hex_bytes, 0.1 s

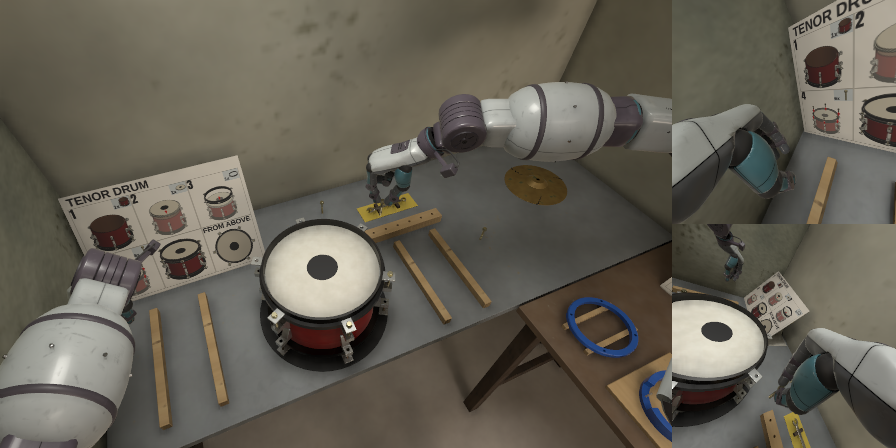R 108 623 638, -6 100 2, -95 -7 31, 0, tips 22 42 153, 24 69 155, 9 55 83. L -475 736 395, 0 100 0, 95 0 -31, 32, tips 22 -32 153, 30 -84 155, 6 -84 154. Base. Camera 877, 0 75 66, 100 0 0

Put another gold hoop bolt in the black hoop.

88886F7E27FB7F481FFF4800800800800800800800800800800800800800800800BC7800800800800800800800800800800800800
